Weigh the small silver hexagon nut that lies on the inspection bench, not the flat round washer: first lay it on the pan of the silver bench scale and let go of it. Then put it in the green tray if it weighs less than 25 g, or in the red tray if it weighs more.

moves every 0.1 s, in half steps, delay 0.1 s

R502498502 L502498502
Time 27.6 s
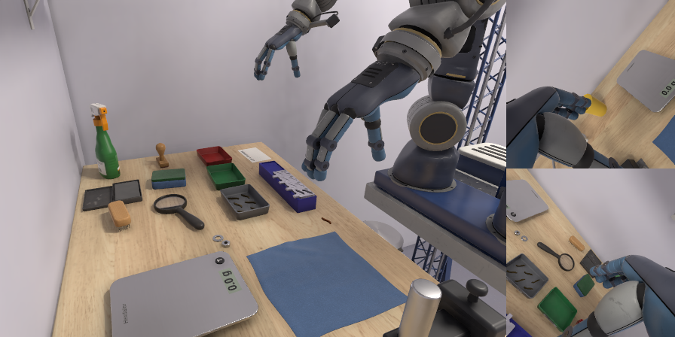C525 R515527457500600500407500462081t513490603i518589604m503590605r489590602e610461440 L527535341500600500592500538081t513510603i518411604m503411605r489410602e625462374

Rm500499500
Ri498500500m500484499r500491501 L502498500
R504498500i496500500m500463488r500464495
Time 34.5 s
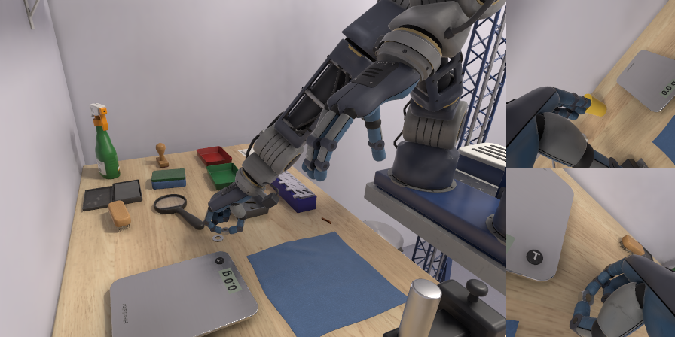C525 R484598391500600500400500506006t515525590i515550592m505537553r491535548e564490390 L527535341500600500592500538081t513510603i518411604m503411605r489410602e625462374

hold
hold
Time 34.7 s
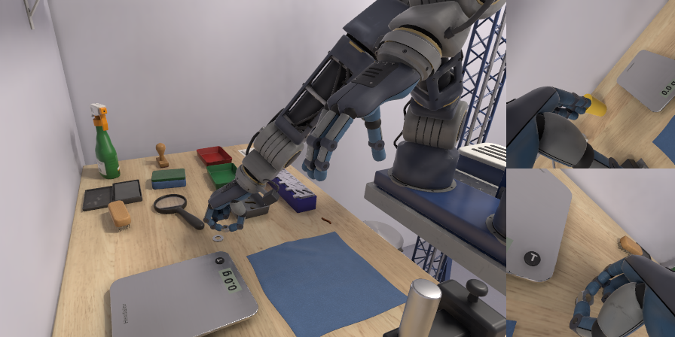C525 R484597391500600500400500506006t515525590i515550592m505538553r491536548e564489391 L527535341500600500592500538081t513510603i518411604m503411605r489410602e625462374

R497488492500490500500
R494478483500480500500
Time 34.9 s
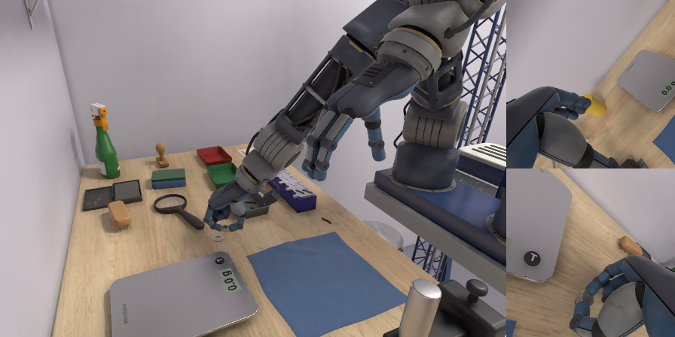C525 R484597391500600500400500505006t515525590i515550592m505538553r491536548e564489391 L527535341500600500592500538081t513510603i518411604m503411605r489410602e625462374

R491470469500474500500
R485470453500470500500
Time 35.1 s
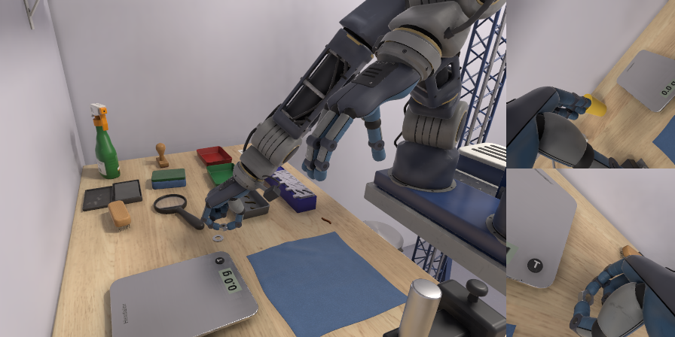C525 R483594387500600500400500494006t515525590i515550592m505538553r491536548e563486397 L527535341500600500592500538081t513510603i518411604m503411605r489410602e625462374

R477476434500466502500
R471484421500466502500
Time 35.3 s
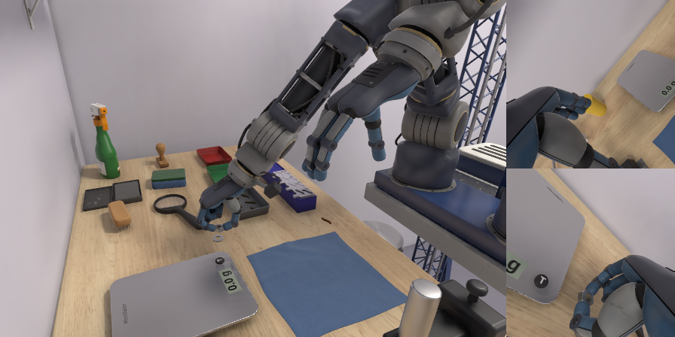C525 R481591382500600500401500485006t515525590i515550592m505538553r491536548e561485400 L527535341500600500592500538081t513510603i518411604m503411605r489410602e625462374

R471494417500466500500
R469504419500466500500
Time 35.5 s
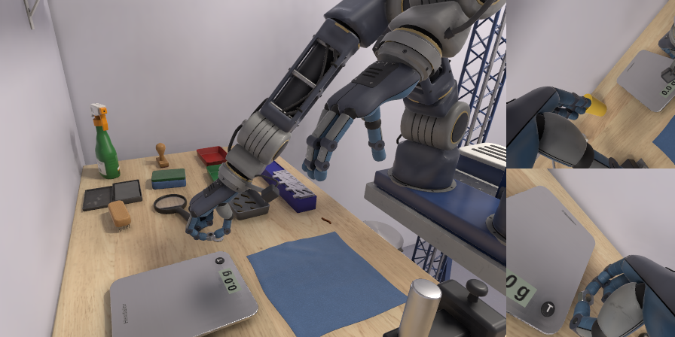C525 R478590373500600501404500472006t515525590i515550592m505538553r491536548e558486403 L527535341500600500592500538081t513510603i518411604m503411605r489410602e625462374

R474520428498468500500
R479536440498470500500
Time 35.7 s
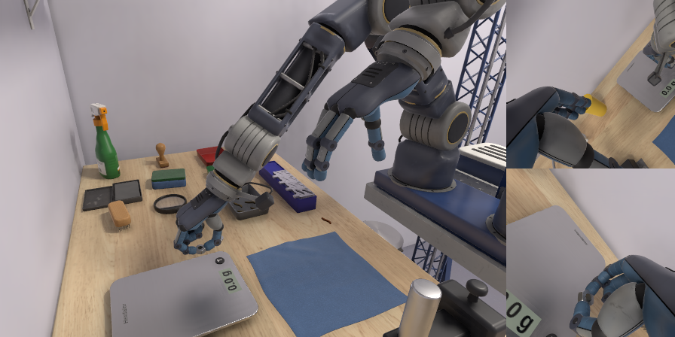C525 R474592364500600501408500460006t515525590i515550592m505538553r491536548e551490407 L527535341500600500592500538081t513510603i518411604m503411605r489410602e625462374

R488544463500478500500
R496542482500486500500
